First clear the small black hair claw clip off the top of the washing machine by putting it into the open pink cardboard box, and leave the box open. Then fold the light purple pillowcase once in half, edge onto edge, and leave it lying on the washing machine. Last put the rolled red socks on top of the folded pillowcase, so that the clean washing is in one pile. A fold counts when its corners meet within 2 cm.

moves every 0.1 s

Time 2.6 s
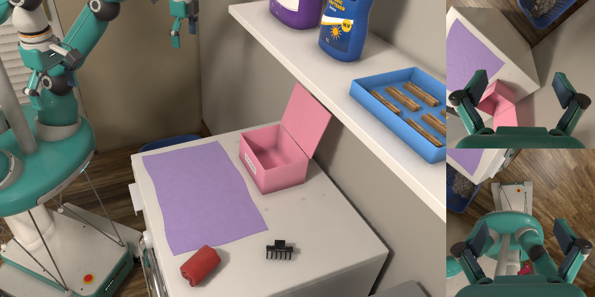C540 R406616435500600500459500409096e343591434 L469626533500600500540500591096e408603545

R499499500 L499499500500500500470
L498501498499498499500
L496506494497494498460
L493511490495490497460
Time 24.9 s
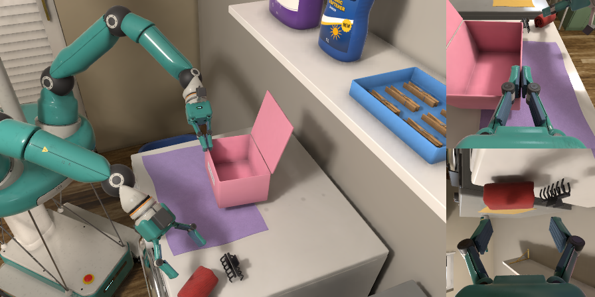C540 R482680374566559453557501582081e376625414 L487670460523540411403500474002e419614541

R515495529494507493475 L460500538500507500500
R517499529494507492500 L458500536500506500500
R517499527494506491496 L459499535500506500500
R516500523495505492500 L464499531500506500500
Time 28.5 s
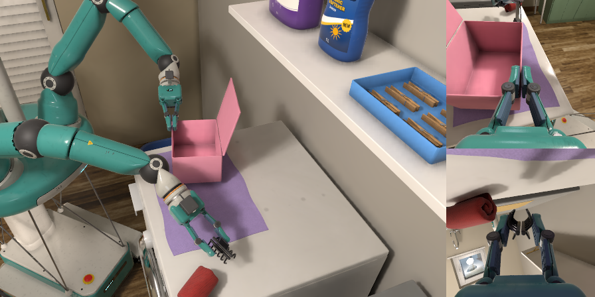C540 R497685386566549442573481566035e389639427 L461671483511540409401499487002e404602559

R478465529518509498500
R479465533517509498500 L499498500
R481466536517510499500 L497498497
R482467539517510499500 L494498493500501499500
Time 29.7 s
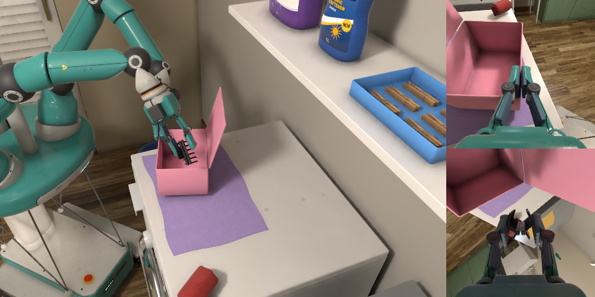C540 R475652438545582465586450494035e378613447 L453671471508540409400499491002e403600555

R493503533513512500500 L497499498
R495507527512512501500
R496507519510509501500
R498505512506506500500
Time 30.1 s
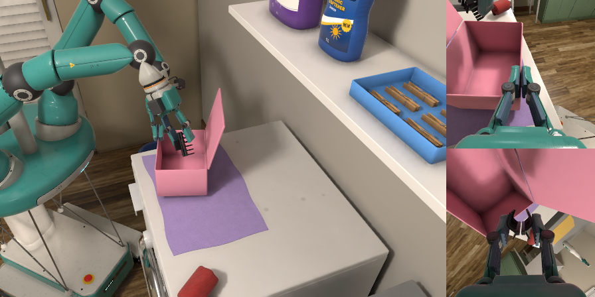C540 R473655448540587472584453473035e380615452 L452671471508540409400499491002e403600554

R498503506503503500500
hold
hold
hold
R499503504502503500500
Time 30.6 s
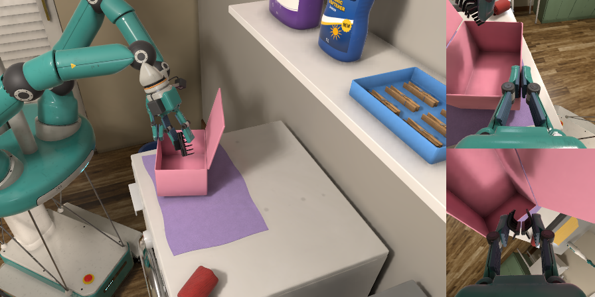C540 R473656449539588473584454470035e380616452 L452671471508540409400499491002e403600554

R498510508505506501500
R498519509508509502500
R499526506509511502500
R500532502510512501500
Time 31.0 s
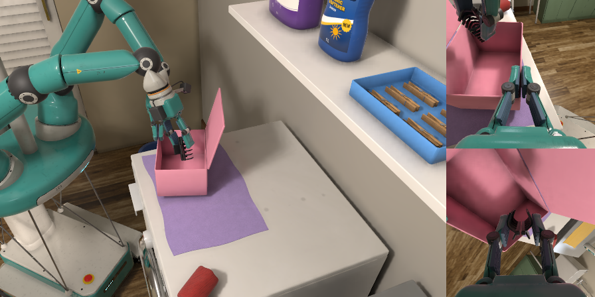C540 R472664452534591477580459456035e383619453 L452671471508540409400499491002e403600554

R501535498510512500500
R501532498509510500500
R500527498508508501500
R500521499506506500500
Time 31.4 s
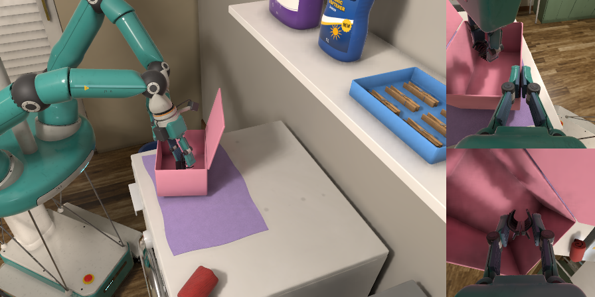C540 R473677451530594484573467440035e385622449 L452671471508540409400499491002e403600554

R499516500504504500516
R499508501502502500500
hold
hold
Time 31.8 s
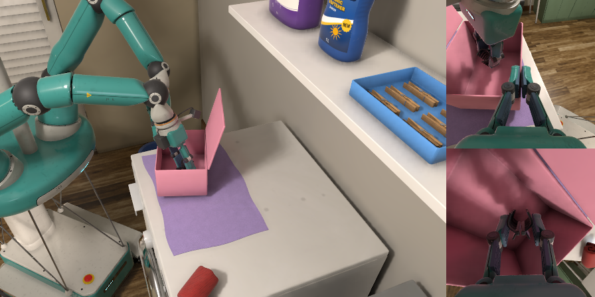C540 R473683451529595487570470435035e385623448 L452671471508540409400499491002e403600554

L499497500499500499500
hold
hold
hold
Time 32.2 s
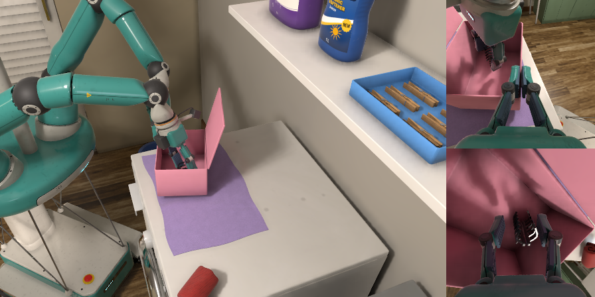C540 R473683451529595487570470435051e385623448 L452671471508540409400499491002e403600554

hold
hold
R499487500501501500500
R499475500503502499500
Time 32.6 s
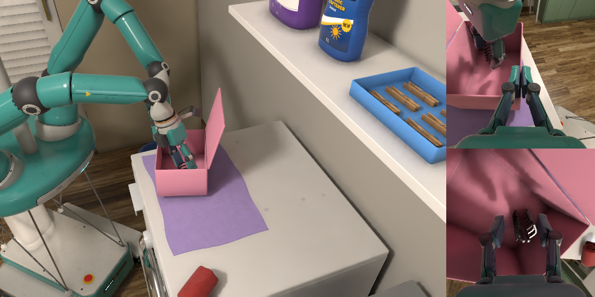C540 R473680451529595488569471434051e385623448 L452671471508540409400499491002e403600554

R499463497504504498500
R498457490505505498500
R498458477507506498500
R498466463509508497478
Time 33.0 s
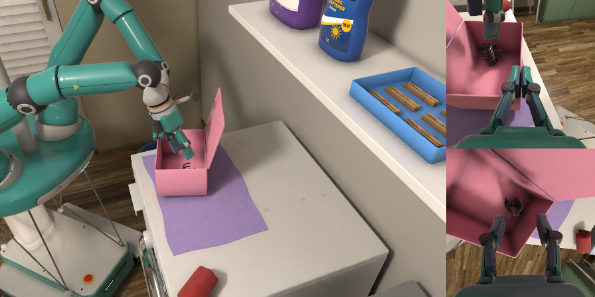C540 R473663444531595494562475426051e384621446 L452671471508540409400499491002e403600554

R498481452509508497500
R497495447508508498476 L501498500
R498507446507507498500 L508498501500499499500
R498515448507506498500 L516498502500498499500
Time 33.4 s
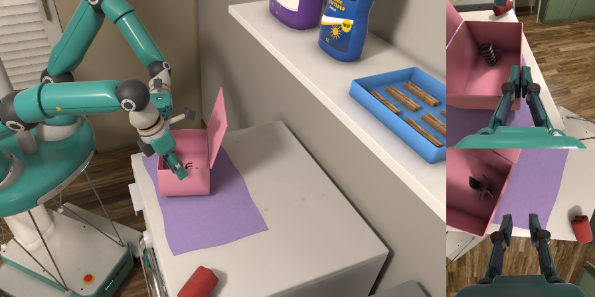C540 R472663421534594502553483417027e383624433 L455671471509540409401500490002e403600554

R498521450507506498500 L524498502500496500500
R498526452507506498500 L532498502500495500500
R499531456507506499500 L540498503500494499500
R499535460507506499500 L545498503500494499500
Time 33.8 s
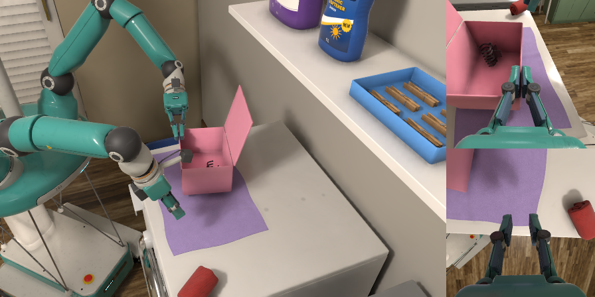C540 R472676401536593510545492411027e384633421 L470671472515541410401499483002e408604553

R499538468506506499500 L547498503499493499500
R499537475506506499500 L548497504499493499500
R499530485505505500500 L548496504499493499500
R499521493503503500500 L549497504499492499500
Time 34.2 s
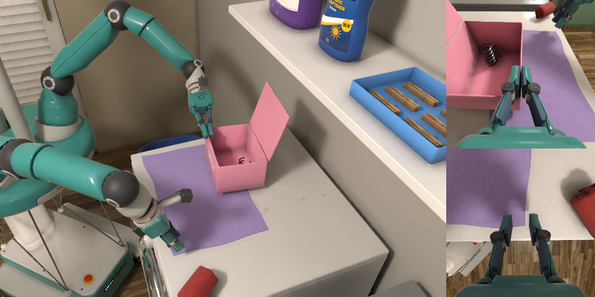C540 R472691392538592514538499407027e385643414 L491671474523541412404498474002e417612550

R499510498502501500500 L547497504499492498500
R499501500 L545497504499493498500
L540497503499494499500
L534498502499495499500
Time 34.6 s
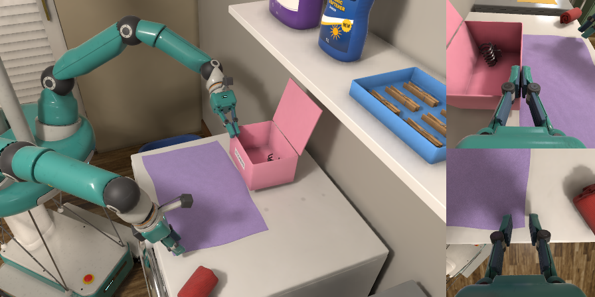C540 R472693392538591515537500407027e385645413 L510671475531541414406499465002e425623546

L523502501499496499500
L513507500500497499500
L506508500
L502506500501499499522
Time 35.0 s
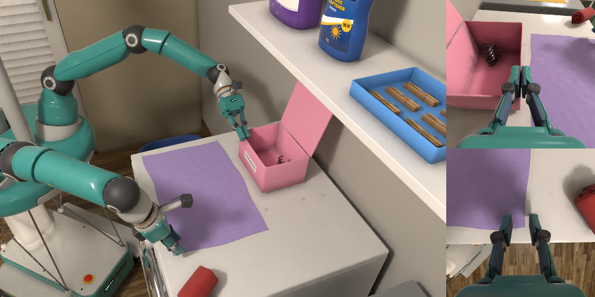C540 R472693392538591515537500407027e385645413 L515675475534541415408499462002e429629544

L499503500
hold
hold
hold
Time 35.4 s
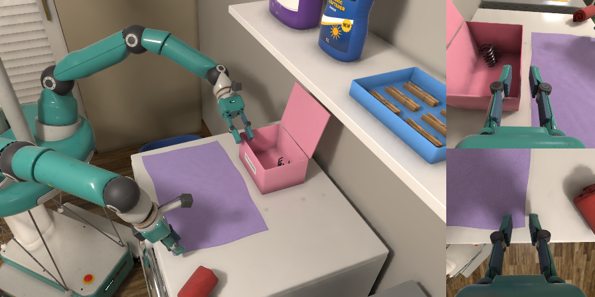C540 R472693392538591515537500407027e385645413 L515675475535541416408500462028e429629543

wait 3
R499500500
R498502500
R498503499
R499503499
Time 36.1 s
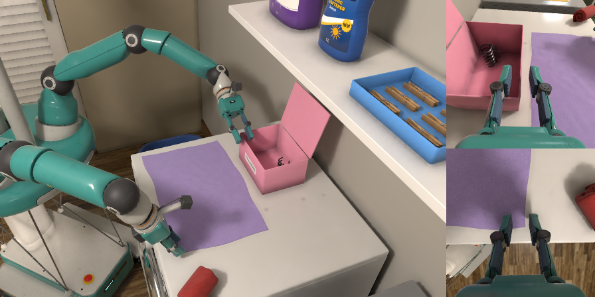C540 R472694391538591515537500407027e384644412 L515675475535541416408500462028e429629543

R499504500
R499504500
R499503500
R499503501
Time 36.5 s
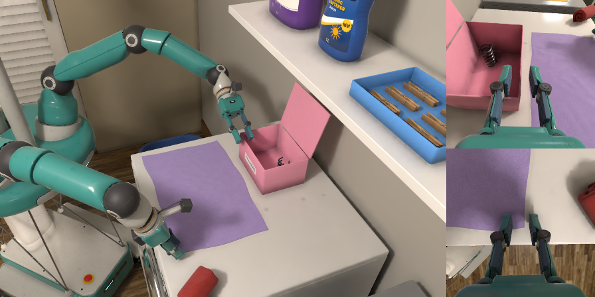C540 R471696391537591515537500407027e384644412 L515675475535541416408500462028e429629543

R499503500
R499504500
R499504501
R499498500
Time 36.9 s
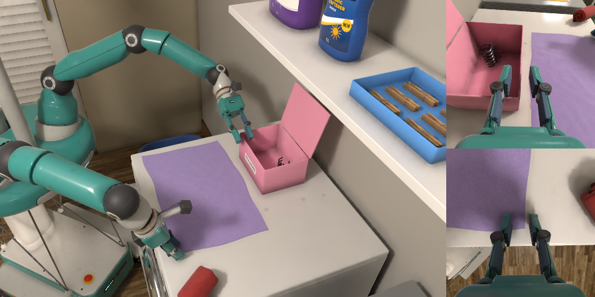C540 R471697391538591515537500407027e383643411 L515675475535541416408500462028e429629543

R500498500
hold
hold
hold
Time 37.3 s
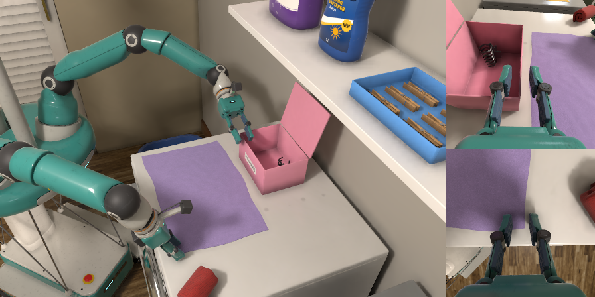C540 R472697391538591515537500407027e384644412 L515675475535541416408500462028e429629543

hold
R499500500
R499500501500500500473
R497500507
R495500512
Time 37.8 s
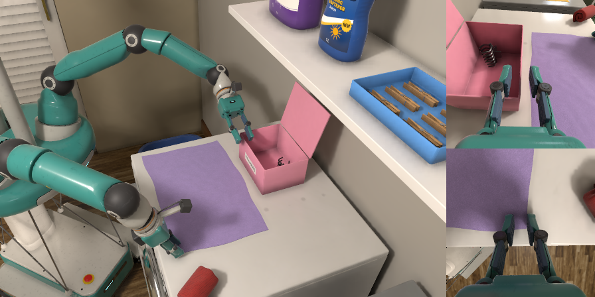C540 R471697393538591516537500407015e383642412 L515675475535541416408500462028e429629543

R496500509
R498500503
hold
hold
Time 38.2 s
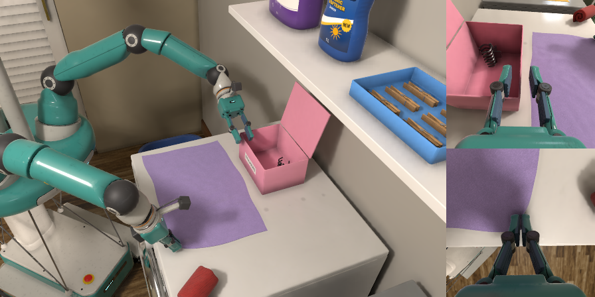C540 R470698394538591515537500407002e381638412 L515675475535541416408500462028e429629543

hold
R500488504498501500500 L498489504501500500500
R501476509496503500500 L496480509503501499500
R502461515495504500500 L493475512505502497500
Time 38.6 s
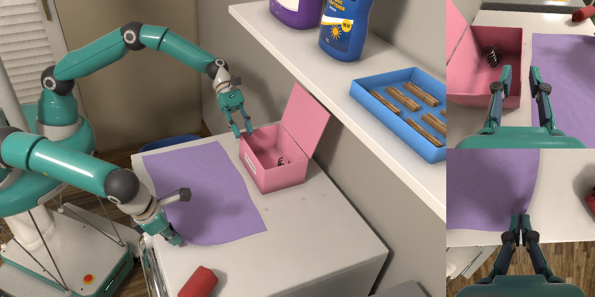C540 R471693396538592512535498406002e381634413 L515672477535543417408501462028e428627544

R501455520495504501500 L491476513507503495500
R500453526496504501500 L491484509509505493500
R499455532498505501500 L491493506511507490500
R497460538500505502500 L491498504512508489500
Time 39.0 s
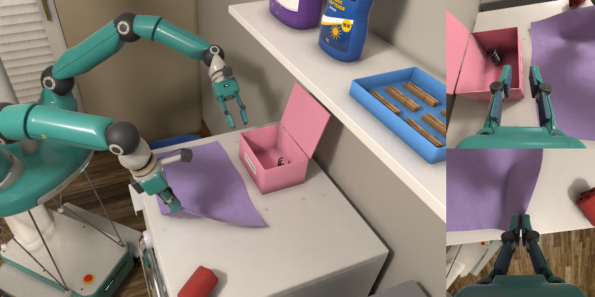C540 R471672409537593504528493404002e379624422 L511665481534551421406518472028e424620546

R494465542501505503500 L492498505512508489500
R491470546502505504500 L491499504512508489500
R489476549502506505500 L491499504512509489500
R486484551502505506500 L491499504512509490500
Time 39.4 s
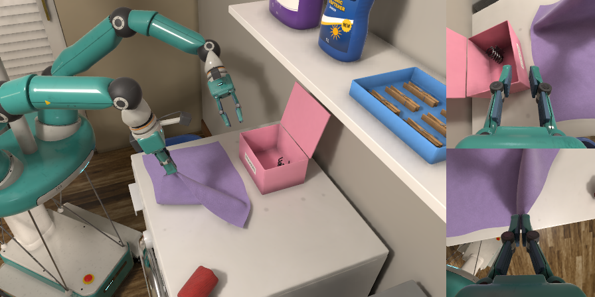C540 R466661429531595503520497402002e377616432 L507665483533559427408537489028e421617546

R483492552502504506500 L491499505511509490500
R480500551502503505500 L491498505511510490500
R478506550501501503500 L490498504512510490500
R477513547500499501500 L491498504512510491500
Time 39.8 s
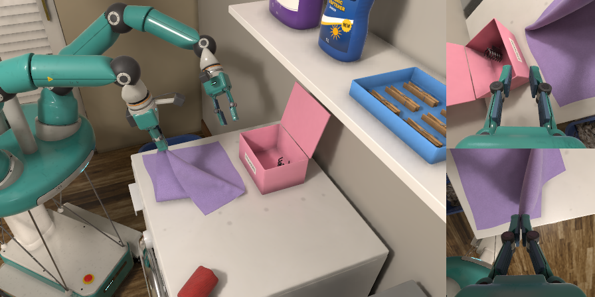C540 R459661449526597504517499401002e372608440 L504665484532566432413549507028e418613546

R476519545500497500500 L491499504511510491500
R475525541501496500500 L491499504511511491500
R475530537501496501500 L491498504511511492500
R478533530501495501500 L491498504512511492500
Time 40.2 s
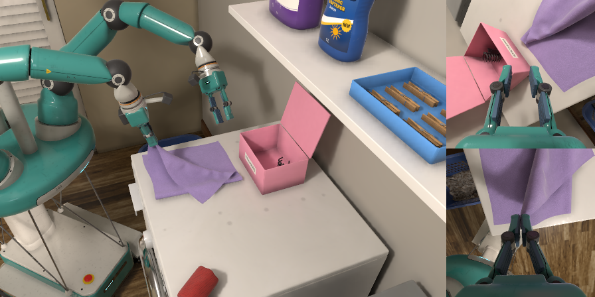C540 R447675468525597505523500403002e366602444 L500665486531574440425557532028e416610546

R481533524500495500500 L491499505511511492500
R486528516500496500500 L492499504510511493500
R490520510500497500500 L493499503509510494500
R495511504 L495499502507507496500
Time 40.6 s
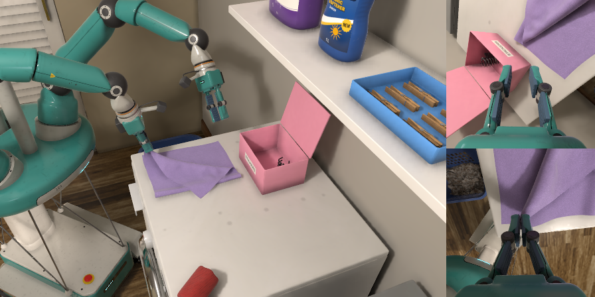C540 R442686474525597507528499404002e365601446 L497665488530579446437558551028e414608546

L496499502505505498500
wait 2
L499499500
hold
R499499501500499500500 L499498500500500499500
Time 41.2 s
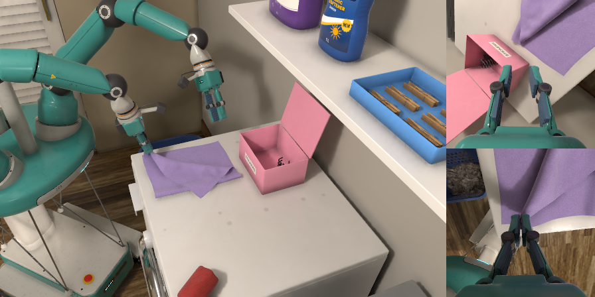C540 R442686474525597507528500404002e366601446 L496665488529580448439557555028e413608545

R498505504
R496512507500498500500
R495516509500497500500
R495516509500497500500
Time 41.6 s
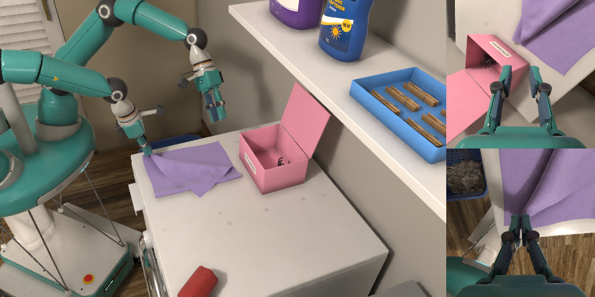C540 R440691477524597508531500405002e367602447 L496665488529580448440558555028e413608545

R496514508500498500500
R497510506500498500514
R498505504
hold
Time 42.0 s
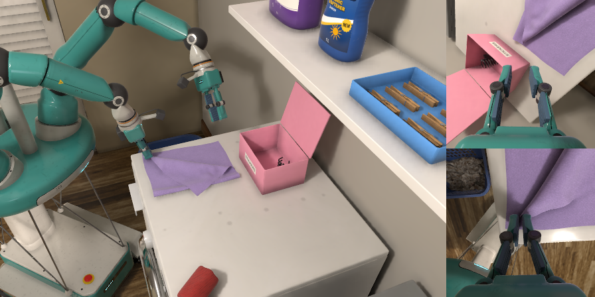C540 R439696479524597508534500406010e369604449 L496665488529580448440558555028e413608545

hold
R499498501
R497499508
R494497516 L499499500500501500500
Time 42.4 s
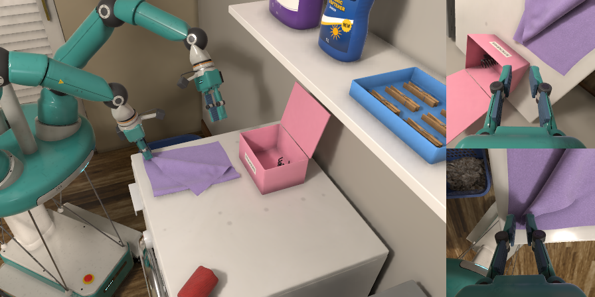C540 R439696481524597508534500406016e368603449 L496665488529580448440558555028e413608545

R493488518 L498499498502503499500
R495477512500501500512 L497499494504507497500
R497467496500503500500 L495499488506511494500
R499461479500504500525 L495500486508513493500
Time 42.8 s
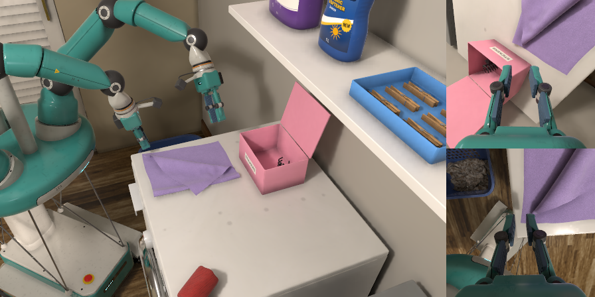C540 R437690486524597508533499405018e364600451 L495665486528581449446557562028e413608543

R501463465500506499500 L495500485508514493500
R505470458499509498517 L495499484508515493500
R509481453498511497500 L494500484509516493500
R512490450497512495510 L494500484509516493500
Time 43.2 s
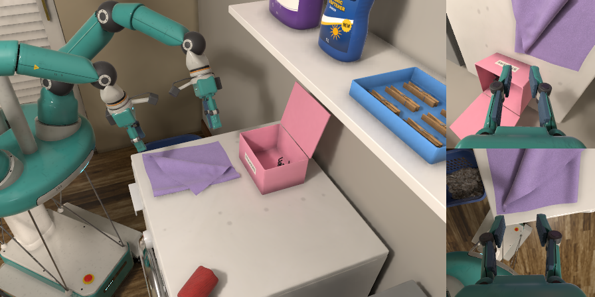C540 R439675467528596503520498402050e358597442 L493666478526585454471552580028e414609538

R515495448496512494500 L494500484508516493500
R515496448496512493509 L495500485508516494500
R515497448496512493500 L495499485508517494500
R515497448496512492510 L494500484508517494500
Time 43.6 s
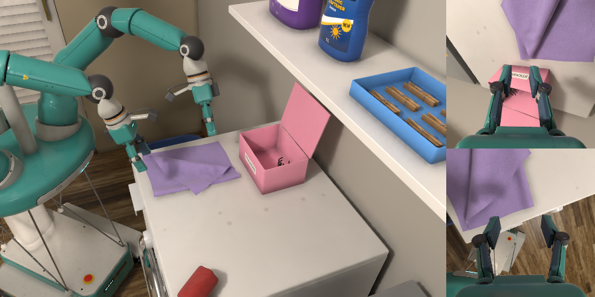C540 R445674447536593494504493400064e357598435 L491666473524588459493544590028e415611532

R515497448496512492500 L494501484508517494500
R515497449497511492510 L494503484508516495500
R515497449497511491500 L494505483507516495500
R515497449497511491510 L494508483507517495500
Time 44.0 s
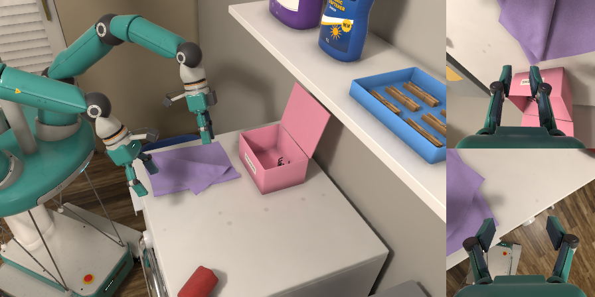C540 R453673422545587482483489402079e358600428 L489668464521591465523531592028e417614525

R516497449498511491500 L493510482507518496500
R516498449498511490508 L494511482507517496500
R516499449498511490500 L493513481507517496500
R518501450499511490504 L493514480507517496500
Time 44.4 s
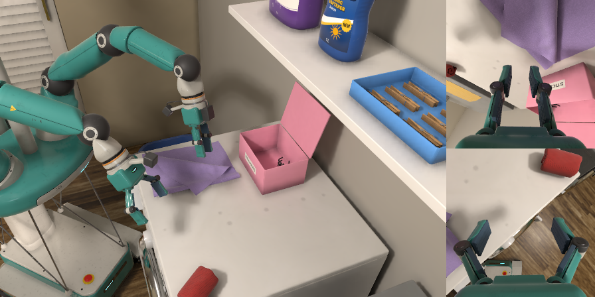C540 R460673400553580472466490406092e361605421 L486674456518594469548519586028e418619517

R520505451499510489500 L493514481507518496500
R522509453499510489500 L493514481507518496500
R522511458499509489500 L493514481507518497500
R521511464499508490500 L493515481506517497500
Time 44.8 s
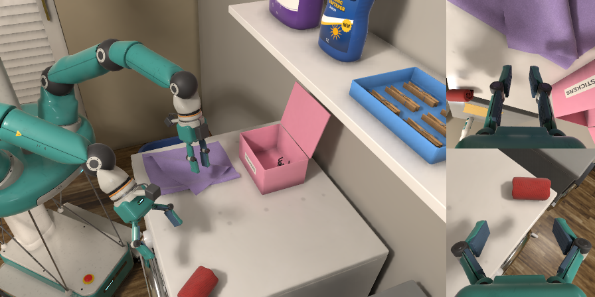C540 R470677379560571464452496413095e367614415 L484681448515596475570507571028e419627507

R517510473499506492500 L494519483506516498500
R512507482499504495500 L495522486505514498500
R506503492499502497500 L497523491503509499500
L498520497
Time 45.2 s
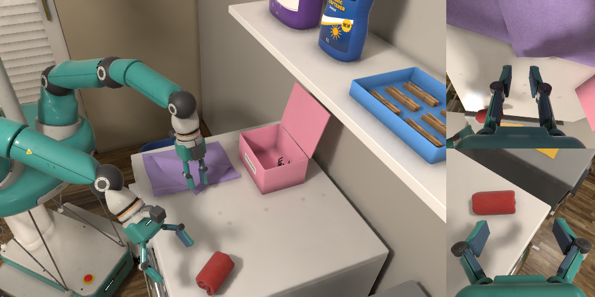C540 R475681370563567459446499416095e372621412 L482690441513597480583501555028e419636500

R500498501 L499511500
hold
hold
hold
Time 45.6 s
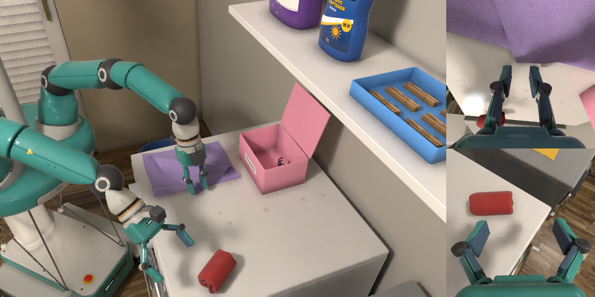C540 R475681371563566459446499416095e372622412 L482694441513597480583501555028e420637500

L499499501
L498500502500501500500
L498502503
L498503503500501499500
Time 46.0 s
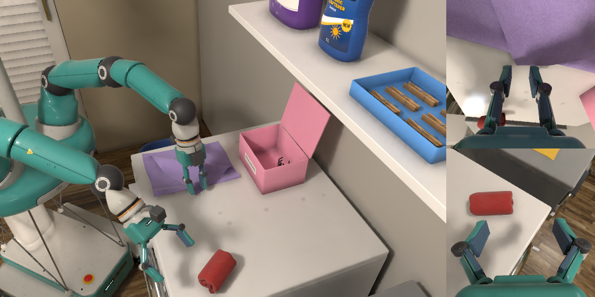C540 R475681371563566459446499416095e372622412 L481695442513597480584501554028e420636501

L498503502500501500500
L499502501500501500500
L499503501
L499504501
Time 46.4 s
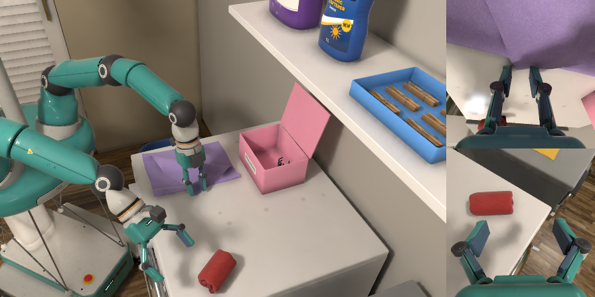C540 R475681371563566459446499416095e372622412 L481696442512597480585500553028e420635502

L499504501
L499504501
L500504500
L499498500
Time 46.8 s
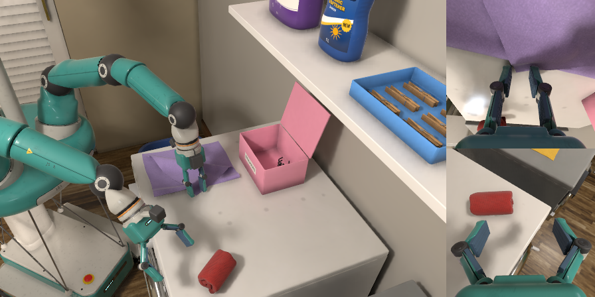C540 R475680371563566459446500416095e372621412 L481698442513597479584500554028e420635502

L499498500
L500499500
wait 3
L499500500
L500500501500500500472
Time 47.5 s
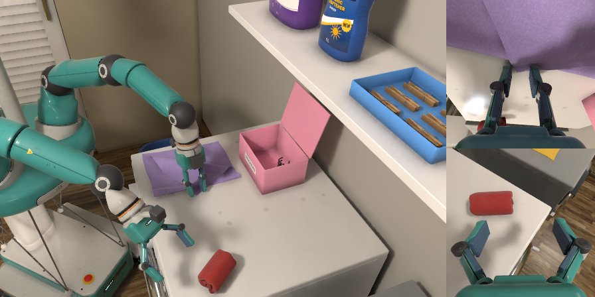C540 R475681371563566459446499416095e372622412 L481698442513597480584500554028e420635502

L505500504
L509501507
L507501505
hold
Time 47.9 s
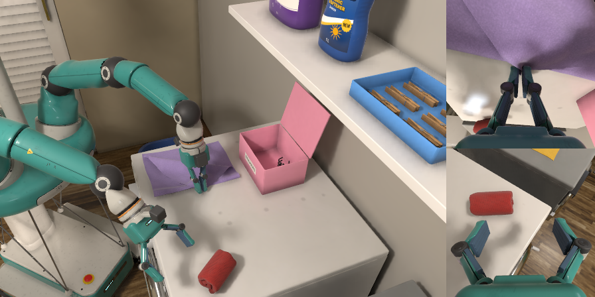C540 R475681371563566459446499416095e372622412 L484698444513597479584500554002e421637502

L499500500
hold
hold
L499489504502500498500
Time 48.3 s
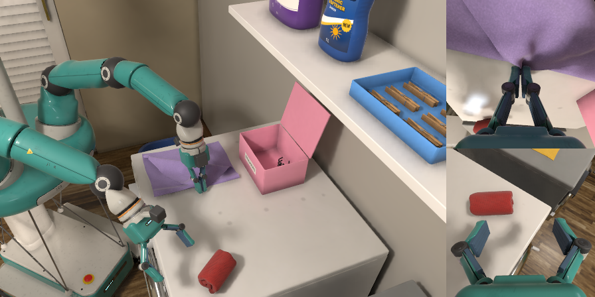C540 R475681371563566459446499416095e372622412 L484698445513597480584500554002e421637502

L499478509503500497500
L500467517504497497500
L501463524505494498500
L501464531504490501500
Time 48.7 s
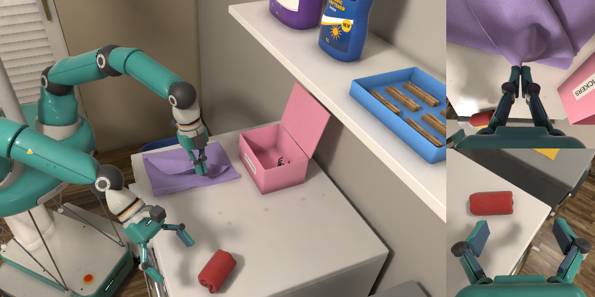C540 R475681371563566459446499416095e372622412 L484684453517598487581494558002e419629506

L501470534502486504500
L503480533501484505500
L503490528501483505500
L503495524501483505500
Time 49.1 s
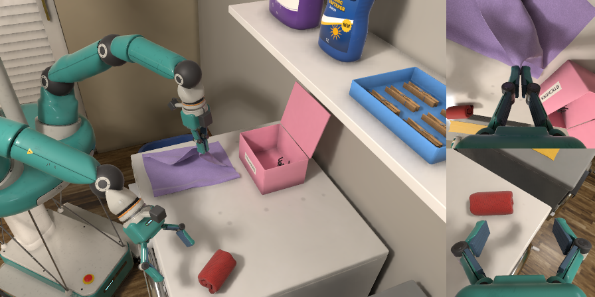C540 R475681371563566459446499416095e372622412 L485677466513599492565498576002e419624512

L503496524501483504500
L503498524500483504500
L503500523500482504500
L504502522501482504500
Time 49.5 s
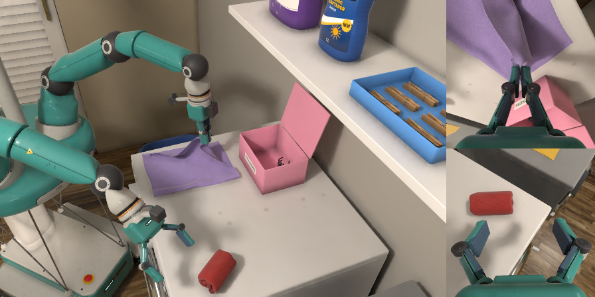C540 R475681371563566459446499416095e372622412 L487677476509599495543501590002e421623517

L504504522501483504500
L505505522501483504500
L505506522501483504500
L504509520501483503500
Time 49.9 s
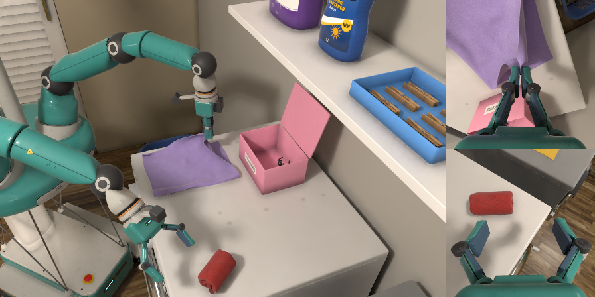C540 R475681371563566459446499416095e372621412 L489680485503600498518502598002e423626520

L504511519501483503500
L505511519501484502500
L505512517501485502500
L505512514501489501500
